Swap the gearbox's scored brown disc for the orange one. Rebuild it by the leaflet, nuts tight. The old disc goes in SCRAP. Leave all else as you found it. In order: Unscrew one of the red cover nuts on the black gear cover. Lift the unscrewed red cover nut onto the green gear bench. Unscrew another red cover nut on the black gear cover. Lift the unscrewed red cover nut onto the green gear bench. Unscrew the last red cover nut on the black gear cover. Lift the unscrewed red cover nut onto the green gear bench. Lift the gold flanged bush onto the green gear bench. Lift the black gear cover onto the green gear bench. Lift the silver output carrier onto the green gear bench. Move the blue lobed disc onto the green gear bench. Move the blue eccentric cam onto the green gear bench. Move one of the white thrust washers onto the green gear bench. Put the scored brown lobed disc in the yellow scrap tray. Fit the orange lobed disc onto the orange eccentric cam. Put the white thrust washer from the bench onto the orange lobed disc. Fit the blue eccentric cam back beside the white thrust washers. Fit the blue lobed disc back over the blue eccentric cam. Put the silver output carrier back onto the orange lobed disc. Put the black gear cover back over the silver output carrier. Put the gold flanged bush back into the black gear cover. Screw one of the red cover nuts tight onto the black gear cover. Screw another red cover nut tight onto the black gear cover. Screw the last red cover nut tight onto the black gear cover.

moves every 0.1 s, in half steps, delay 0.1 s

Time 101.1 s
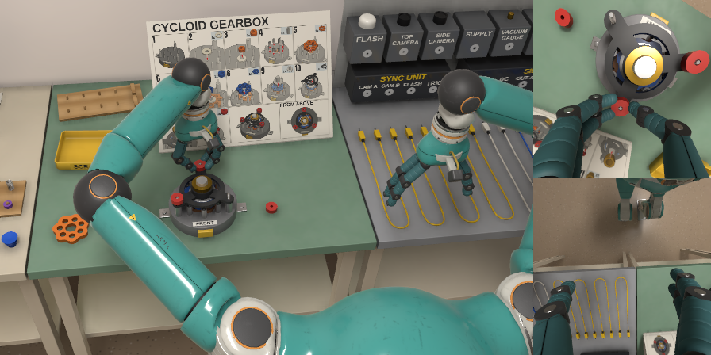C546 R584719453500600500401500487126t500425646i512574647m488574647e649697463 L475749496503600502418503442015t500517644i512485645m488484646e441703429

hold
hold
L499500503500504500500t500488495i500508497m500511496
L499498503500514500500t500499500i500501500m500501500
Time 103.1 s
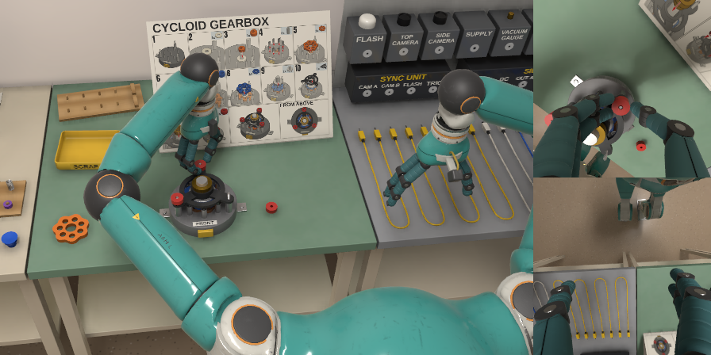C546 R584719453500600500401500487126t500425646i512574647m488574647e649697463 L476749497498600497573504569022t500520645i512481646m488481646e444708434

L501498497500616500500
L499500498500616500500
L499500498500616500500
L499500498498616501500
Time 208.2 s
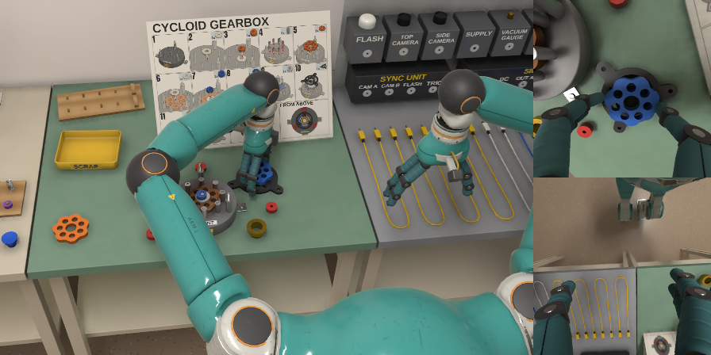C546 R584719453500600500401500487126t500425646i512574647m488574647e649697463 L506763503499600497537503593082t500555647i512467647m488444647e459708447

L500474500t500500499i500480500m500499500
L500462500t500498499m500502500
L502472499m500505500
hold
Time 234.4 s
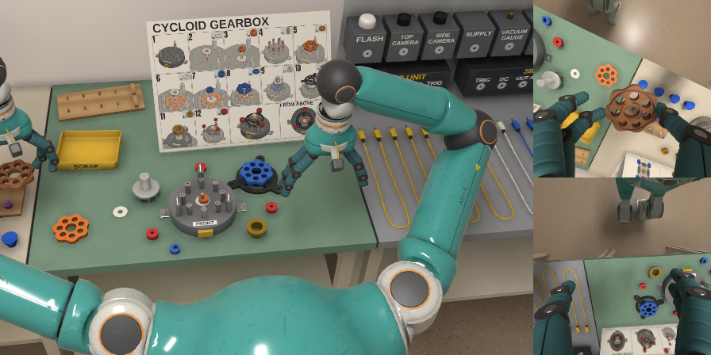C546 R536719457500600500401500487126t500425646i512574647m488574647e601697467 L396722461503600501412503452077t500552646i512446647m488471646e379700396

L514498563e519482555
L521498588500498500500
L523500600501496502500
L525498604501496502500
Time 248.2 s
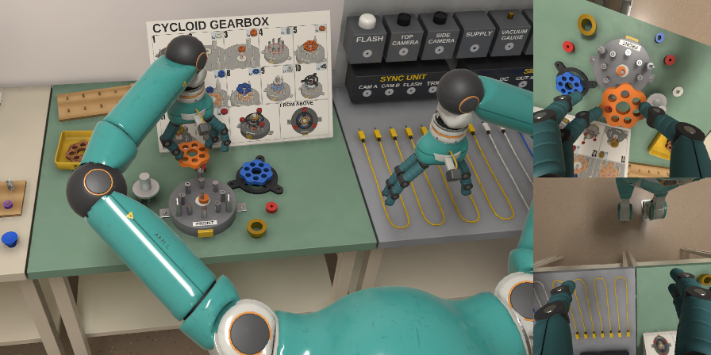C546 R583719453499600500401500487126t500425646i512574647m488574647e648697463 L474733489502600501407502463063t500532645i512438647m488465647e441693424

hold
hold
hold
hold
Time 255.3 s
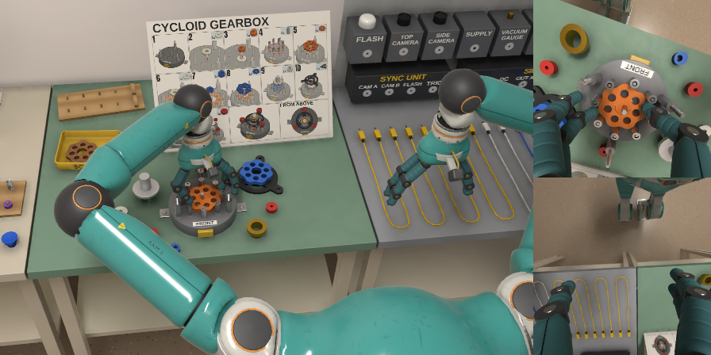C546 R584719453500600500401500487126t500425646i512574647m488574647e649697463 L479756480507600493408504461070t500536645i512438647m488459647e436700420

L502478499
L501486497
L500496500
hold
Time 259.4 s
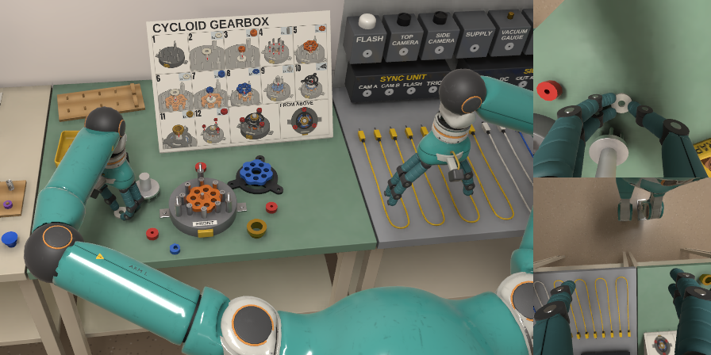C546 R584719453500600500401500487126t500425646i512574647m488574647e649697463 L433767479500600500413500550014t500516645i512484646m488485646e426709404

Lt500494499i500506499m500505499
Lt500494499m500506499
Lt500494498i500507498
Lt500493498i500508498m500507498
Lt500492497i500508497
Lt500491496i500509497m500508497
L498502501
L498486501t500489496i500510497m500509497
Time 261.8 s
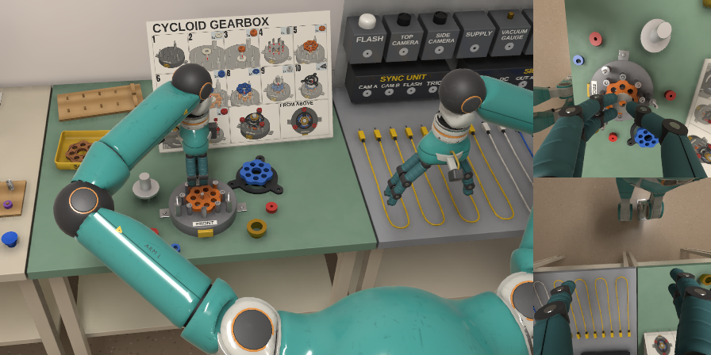C546 R584719453500600500401500487126t500425646i512574647m488574647e649697463 L476744481499600500486500599011t500514645i512486647m488486646e436700420

L503536501t500476487i500520491m500520491e498506501
L500520500
hold
hold
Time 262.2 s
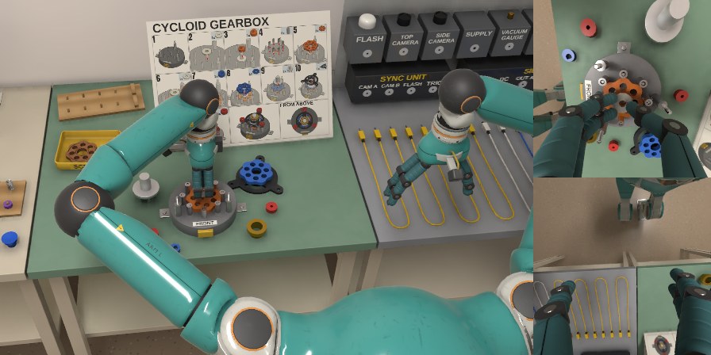C546 R584719453500600500401500487126t500425646i512574647m488574647e649697463 L477752482499600500487500599011t500514645i512486647m488486646e436701420

hold
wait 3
L500502500
L500504500
L500504500
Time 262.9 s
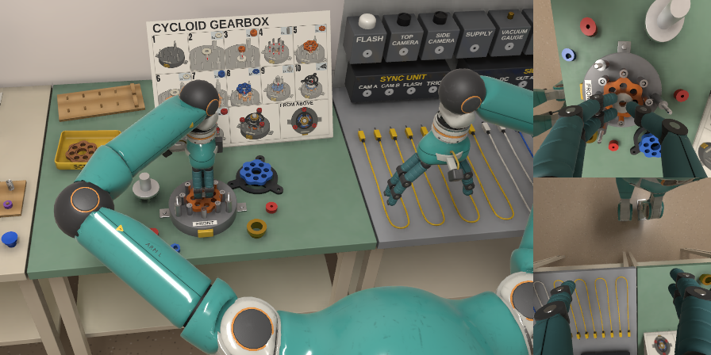C546 R584719453500600500401500487126t500425646i512574647m488574647e649697463 L478752482499600500487500599011t500514645i512486647m488486646e436701420

L500504500
L500506500
L500506500
L499506498
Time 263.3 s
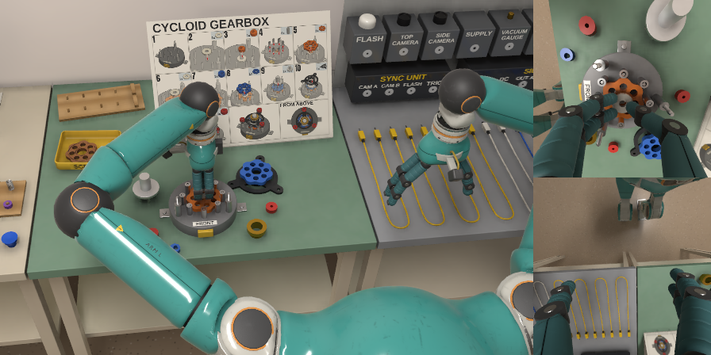C546 R584719453500600500401500487126t500425646i512574647m488574647e649697463 L478753482499600500487500599011t500514645i512486647m488486646e436701420

L499506498
hold
hold
hold
L500506500
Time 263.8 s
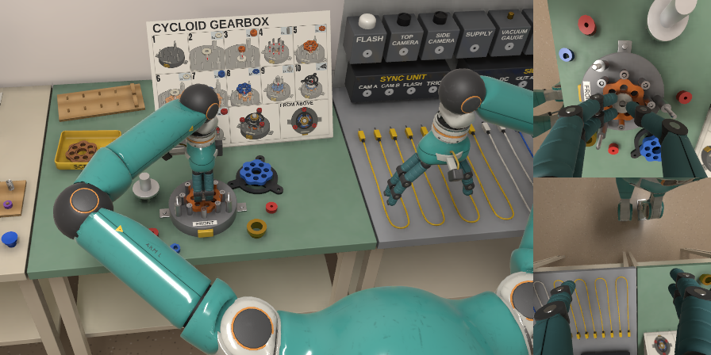C546 R584719453500600500401500487126t500425646i512574647m488574647e649697463 L477754481499600500487500599011t500514645i512486647m488486646e435702420

L500510500
L500510500
L501508502
hold
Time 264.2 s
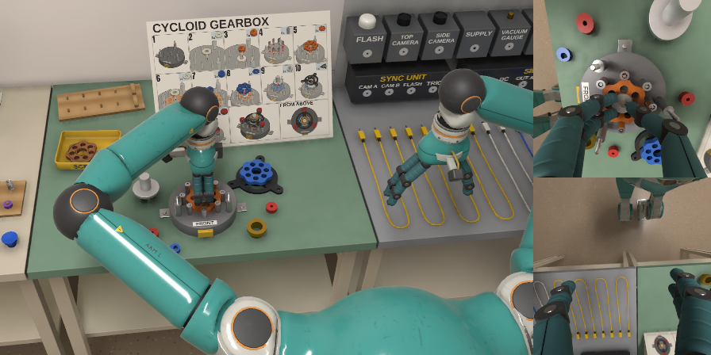C546 R584719453500600500401500487126t500425646i512574647m488574647e649697463 L477756481499600500487500599011t500514645i512486647m488486646e435702420

L500502500
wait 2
L500498500m500519491
Lt500483492i500514494m500513494
L500496500t500497498i500503498m500502498
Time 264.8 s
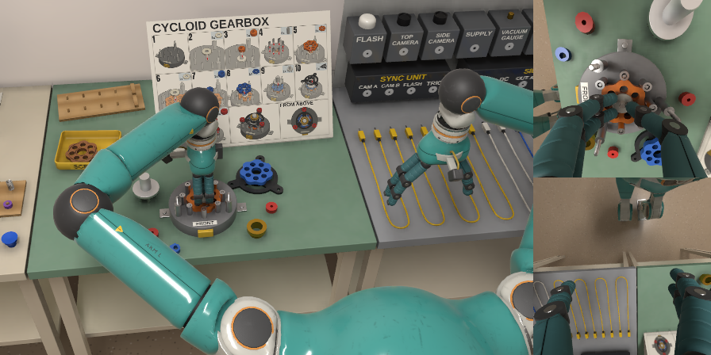C546 R584719453500600500401500487126t500425646i512574647m488574647e649697463 L478756482499600500487500599011t500514645i512486647m488486646e435702420

Lt500507500i500495500m500494500
L500496500t500509501i500493500m500492501
L500492500t500510501i500492500m500491501
L500476500t500505501i500496501m500496501
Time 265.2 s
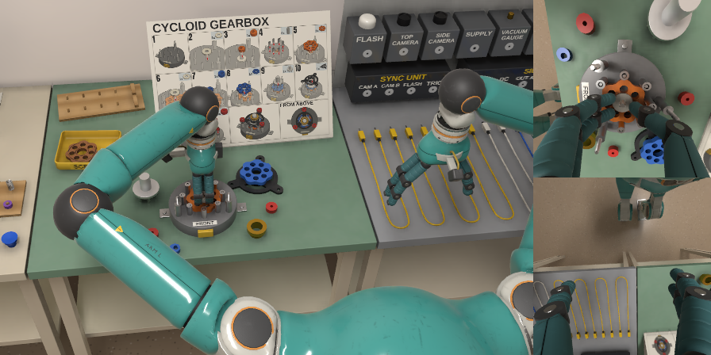C546 R584719453500600500401500487126t500425646i512574647m488574647e649697463 L477755481499600500487500599021t500520645i512482646m488481647e435702420

L499458498t500501500i500499500m500499500
L497444493
L491442482500496500500t500499500
L477460457500488500500
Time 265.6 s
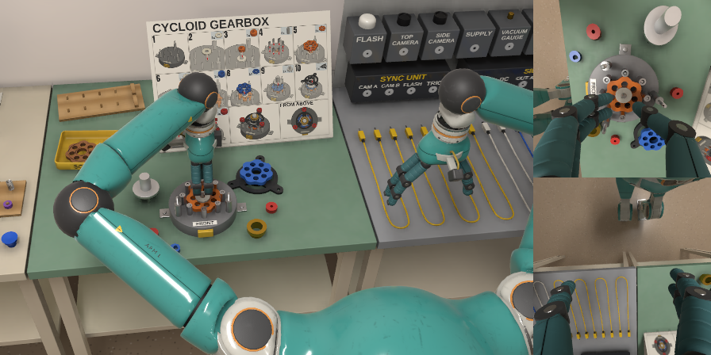C546 R584719453500600500401500487126t500425646i512574647m488574647e649697463 L477745480500600500487500599026t500523645i512479647m488479647e436700419

L467484436497482499500
L463496426497476499500
L465502426500472500500
L467514431500474500500
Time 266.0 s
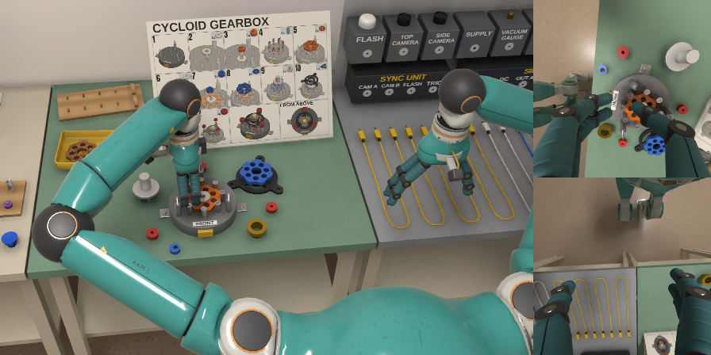C546 R584719453500600500401500487126t500425646i512574647m488574647e649697463 L470741466500600500472500596026t500522646i512479647m488479647e430701408

L471528440497478499500
L481548462497486499500
L492562484500494500500
L498566494
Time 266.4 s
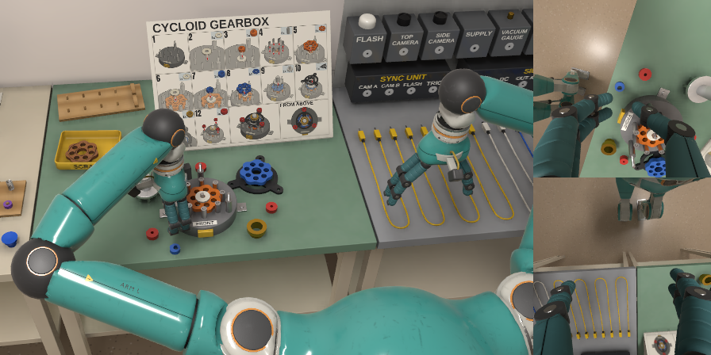C546 R584719453500600500401500487126t500425646i512574647m488574647e649697463 L465749456500600500459500591026t500522646i512479647m488479647e425705395

L500562500
L500548500
L500532500
L500516500
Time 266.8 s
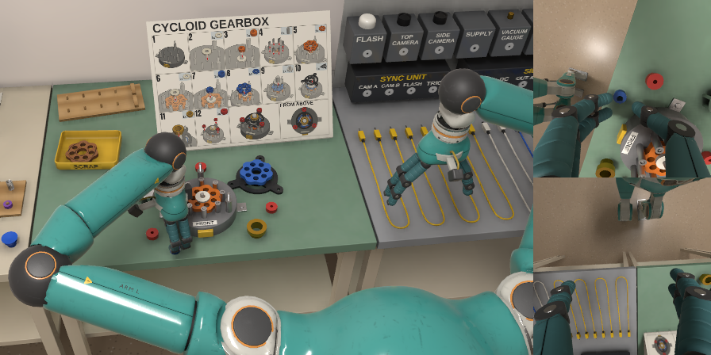C546 R584719453500600500401500487126t500425646i512574647m488574647e649697463 L465761455500600500458500591026t500522646i512479647m488479647e424708393

hold
hold
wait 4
L499508498498494501500
L500516494498488501500
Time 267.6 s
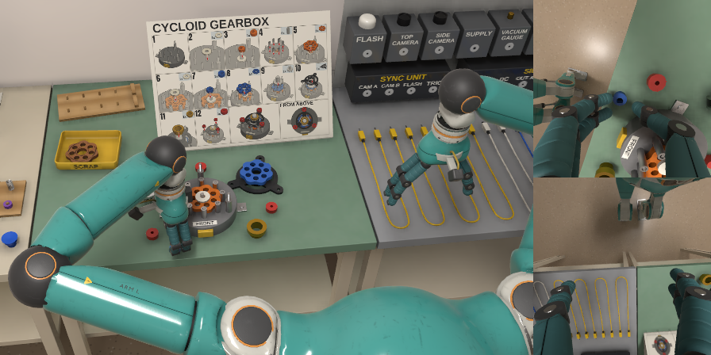C546 R584719453500600500401500487126t500425646i512574647m488574647e649697463 L465763455500600500458500591026t500522646i512479647m488479647e424708393

L500516496
L499510498
hold
L500502500
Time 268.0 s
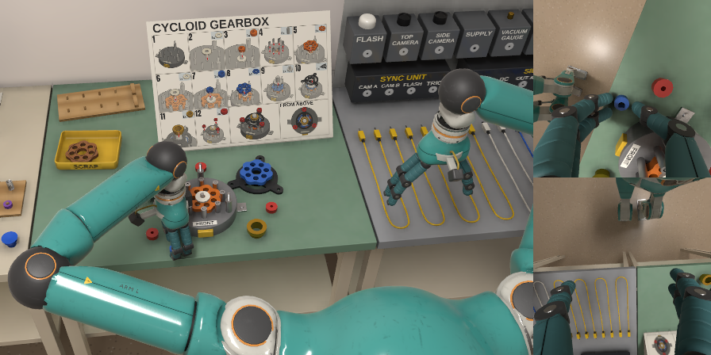C546 R584719453500600500401500487126t500425646i512574647m488574647e649697463 L465766454500600499454501589026t500522646i512479647m488479647e423709392

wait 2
Lt500496500i500504500m500505500
Lt500495500i500505500
Lt500495500i500505500m500505500
Lt500495500i500505500m500506500
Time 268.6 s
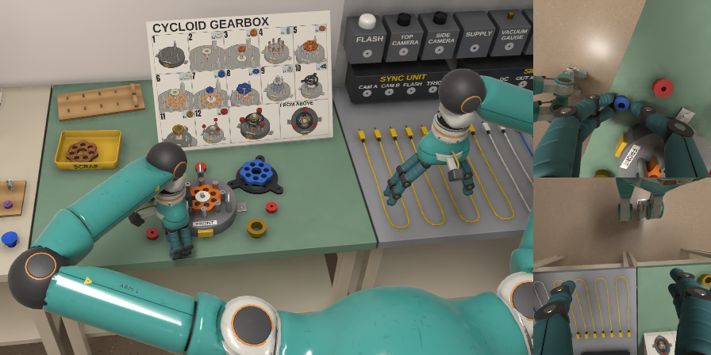C546 R584719453500600500401500487126t500425646i512574647m488574647e649697463 L465766455500600499454501589021t500519646i512482647m488482647e423709392

Lt500495500i500505500m500506500
Lt500495500i500505500m500506500
Lt500495500i500505500m500506500
Lt500501500i500501500m500506500
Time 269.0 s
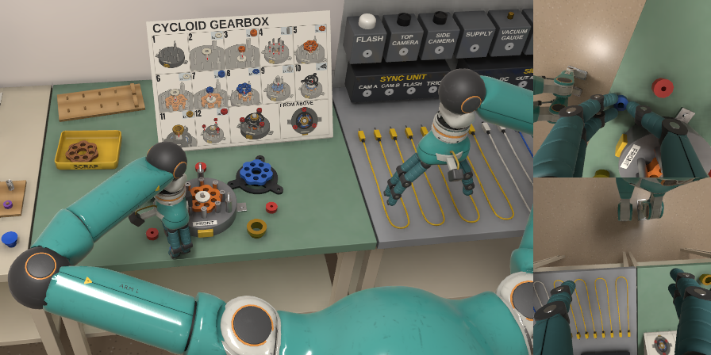C546 R584719453500600500401500487126t500425646i512574647m488574647e649697463 L465766455500600499454501589010t500514646i512487647m488488647e423709392

Lt500501500m500506500
Lt500496499i500503499m500504499
Lt500489496i500507497m500507496
Lt500483493i500512495m500511494
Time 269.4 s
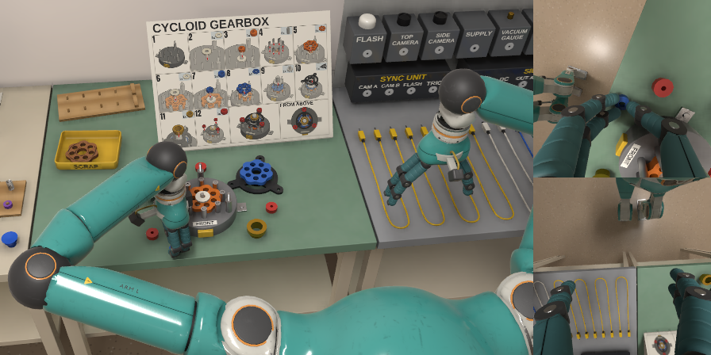C546 R584719453500600500401500487126t500425646i512574647m488574647e649697463 L465766454500600499454501589007t500514646i512488647m488492648e423709392

Lt500484493i500512495m500512494
L500498500i500512495
L500484500
L500464500
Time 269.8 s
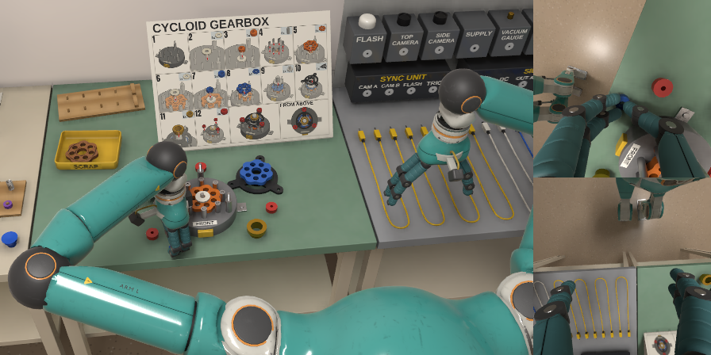C546 R584719453500600500401500487126t500425646i512574647m488574647e649697463 L465765454500600499454501589002t500510645i512489646m488493647e423709392

L500444500
L501430502
L504426511500506500500e508480516
L510430520500510500500
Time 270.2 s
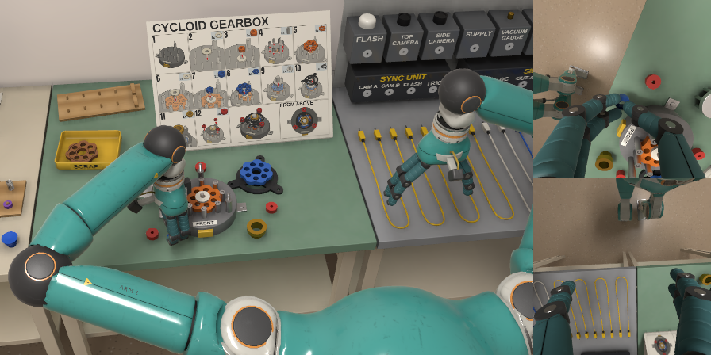C546 R584719453500600500401500487126t500425646i512574647m488574647e649697463 L465752455500600499454501589002t500510645i512489646m488493647e425706394

L517440539500516500500
L525456555500520500500
L530474568500522500500
L532492573500520500500
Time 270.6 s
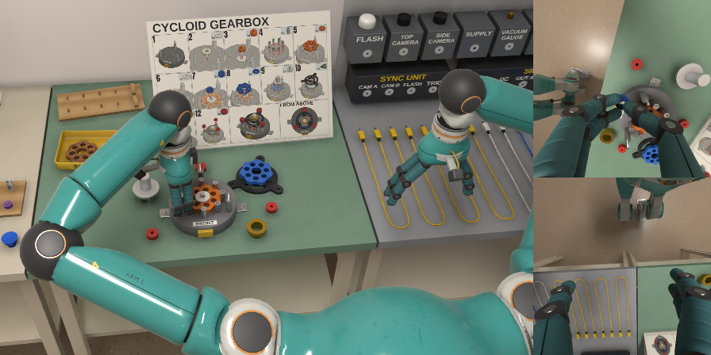C546 R584719453500600500401500487126t500425646i512574647m488574647e649697463 L468741463500600499464501593002t500510645i512489646m488493647e428702403

L533502575501518502500
L531510570501514502500
L522530547502508499500e521498537
L511548524502504499500
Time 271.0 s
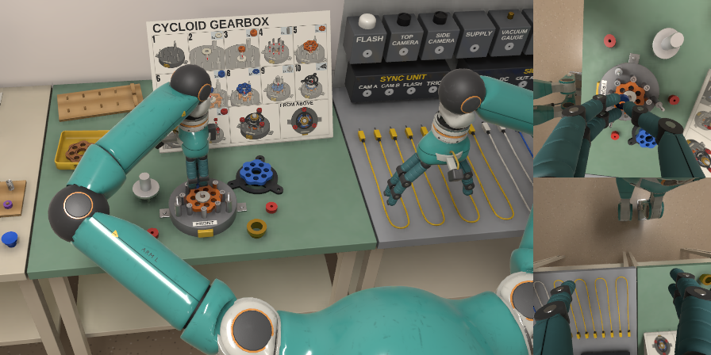C546 R584719453500600500401500487126t500425646i512574647m488574647e649697463 L475741479500600499477501597002t500510645i512489646m488493647e436699418

L503546507
L501534502
L499516498
L499504498
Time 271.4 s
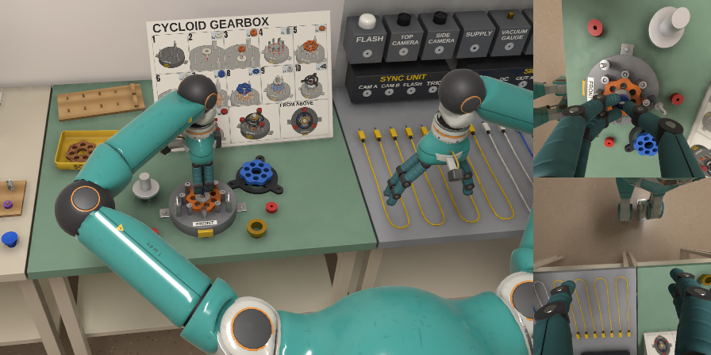C546 R584719453500600500401500487126t500425646i512574647m488574647e649697463 L477750482500600499479501598002t500510645i512489646m488493647e436701420

hold
hold
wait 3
L502502499500510500500
L502504499500520500500
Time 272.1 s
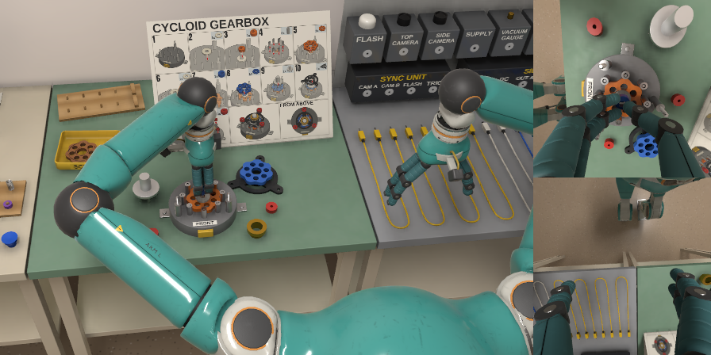C546 R584719453500600500401500487126t500425646i512574647m488574647e649697463 L477750482500600499479500598002t500510645i512489646m488493647e436701420

L502504499500514500500
L500504500
L500506500
L500506500
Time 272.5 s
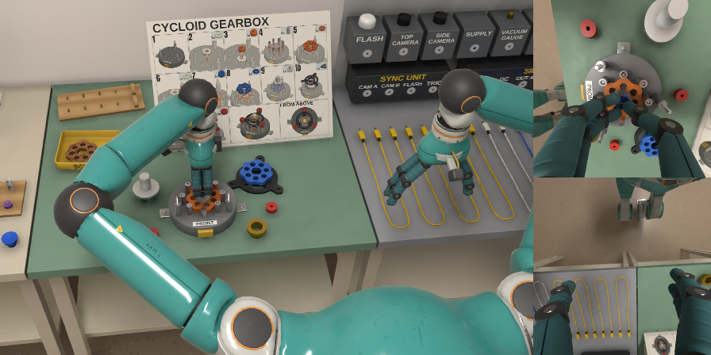C546 R584719453500600500401500487126t500425646i512574647m488574647e649697463 L477751482500600500488500599002t500510645i512489646m488493647e435702420

L500506500
L500504500
L500502500
hold
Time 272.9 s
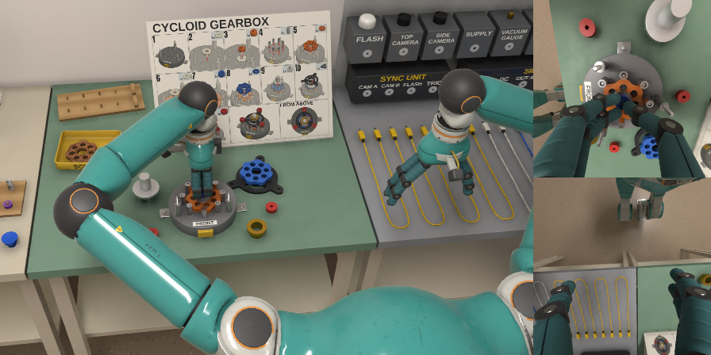C546 R584719453500600500401500487126t500425646i512574647m488574647e649697463 L477753481500600499488501599002t500510645i512489646m488493647e435702420

hold
L500502500
L500504500
L500506500
L500506500
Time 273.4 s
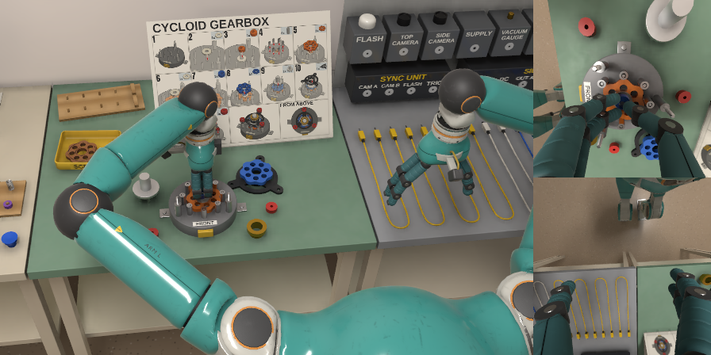C546 R584719453500600500401500487126t500425646i512574647m488574647e649697463 L477753481500600500488500599002t500510645i512489646m488493647e435702420

hold
hold
Lt500486493m500511495
L500498500t500492496i500506497m500505497
Lt500504499i500496499m500494499
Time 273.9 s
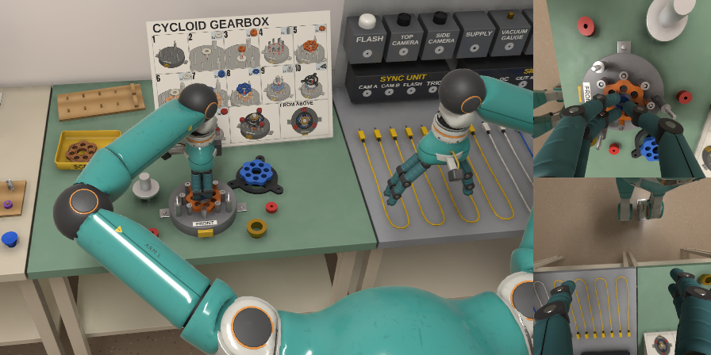C546 R584719453500600500401500487126t500425646i512574647m488574647e649697463 L477754481500600500488500599002t500510645i512489646m488493647e435702420

L500496500500502500500t500513500i500489500m500486500
L500496500t500515501i500488501m500484501
L500490500t500512501i500490501m500488501
L500466500t500505500
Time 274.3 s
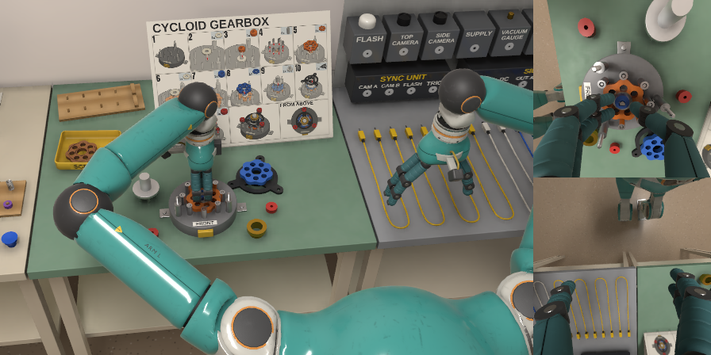C546 R584719453500600500401500487126t500425646i512574647m488574647e649697463 L477753481500600499489501599024t500521645i512480646m488480647e435702420

L506444504t500501500i500498500m500499500
L533448524500508500500e531476531
L560464545498516501500e551476555
L578482558498526501500e566482571
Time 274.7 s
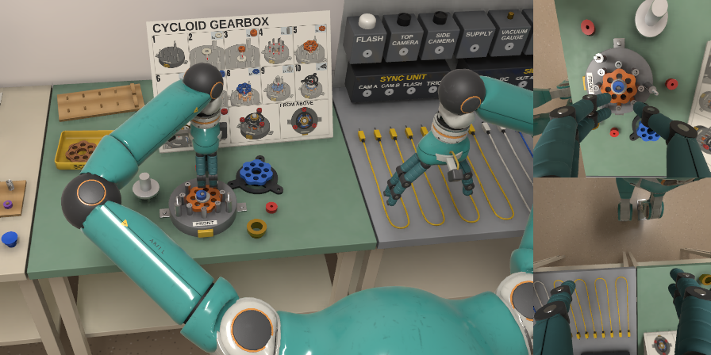C546 R584719453500600500401500487126t500425646i512574647m488574647e649697463 L482743485500600500493500600029t500524645i512477647m488478647e438699423

L584498562498536501500
L581516561498540501500
L575532557498540501500
L558552544500536500500
